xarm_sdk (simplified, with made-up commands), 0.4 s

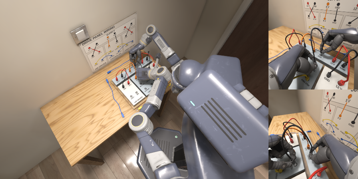R 361 -480 91, -10 57 -82, 98 17 -1, 1, tips 16 35 124, 16 58 126, 7 45 63, -10 43 56, -22 42 51. L 301 -428 91, 10 -57 -82, -98 -18 0, 0, tips 15 -38 124, 16 -59 125, 7 -45 63, -10 -43 56, -22 -42 51. Base. Camera 209 147 957, 12 -44 -89, -98 -20 -3
right.set_servo_cartesian([361.0, -479.8, 90.5, -179.6, -35.2, 99.8])
right.set_gripper_position(13)
right.move_thumb(15.7, 35.1, 123.6)
right.move_index(15.8, 57.8, 125.7)
right.move_middle(6.6, 45.2, 63.0)
right.move_ring(-10.2, 43.0, 56.4)
right.move_little(-21.9, 41.5, 51.3)
left.set_servo_cartesian([300.7, -428.2, 90.8, -180.0, -35.1, -79.8])
left.set_gripper_position(0)
left.move_thumb(15.3, -37.6, 123.8)
left.move_index(15.7, -59.0, 125.1)
left.move_middle(6.6, -44.8, 62.7)
left.move_ring(-10.0, -43.4, 55.6)
left.move_little(-22.1, -42.1, 51.0)
base.move(0.0, 0.0, 0.0)

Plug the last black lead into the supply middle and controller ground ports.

right.set_servo_cartesian([361.1, -479.6, 89.3, -181.2, -34.0, 100.7])
right.set_gripper_position(3)
right.move_thumb(16.6, 41.8, 121.7)
right.move_index(17.0, 50.1, 123.0)
right.move_middle(6.6, 45.2, 62.9)
right.move_ring(-10.2, 43.5, 55.9)
right.move_little(-21.3, 41.0, 51.9)
left.set_servo_cartesian([300.4, -428.5, 89.8, -178.7, -34.3, -80.6])
left.move_thumb(17.3, -51.9, 118.6)
left.move_index(18.6, -43.9, 119.6)
left.move_middle(6.6, -44.3, 62.9)
left.move_ring(-10.1, -42.8, 55.7)
left.move_little(-21.6, -41.7, 51.0)
base.move(0.1, 0.1, 0.0)
